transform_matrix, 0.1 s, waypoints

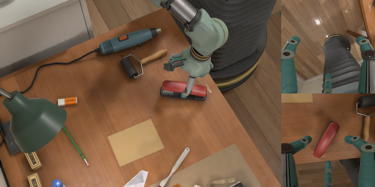R 428 -425 94, -6 -18 -98, -82 57 -5, 91, tips 0 -54 147, 46 27 147, -46 27 147. L 448 -60 269, 0 0 -100, 0 -100 0, 142, tips 0 82 147, 71 -41 147, -71 -41 147. Camera 892 -768 1215, -39 16 -91, 44 89 -3
right matrix: -0.564 -0.823 -0.062 0.428 -0.805 0.565 -0.180 -0.425 0.183 -0.052 -0.982 0.094; gripper: 0.091; thumb: 0.000 -0.054 0.147; index: 0.046 0.027 0.147; middle: -0.046 0.027 0.147
left matrix: 1.000 -0.001 -0.002 0.448 -0.001 -1.000 0.002 -0.060 -0.002 -0.002 -1.000 0.269; gripper: 0.142; thumb: 0.000 0.082 0.147; index: 0.071 -0.041 0.147; middle: -0.071 -0.041 0.147

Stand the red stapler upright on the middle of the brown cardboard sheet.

right matrix: -0.564 -0.823 -0.062 0.428 -0.805 0.565 -0.180 -0.425 0.183 -0.051 -0.982 0.086; gripper: 0.085; thumb: 0.000 -0.049 0.147; index: 0.042 0.025 0.147; middle: -0.042 0.024 0.147
left matrix: 1.000 -0.001 -0.001 0.449 -0.001 -1.000 0.001 -0.060 -0.001 -0.001 -1.000 0.270
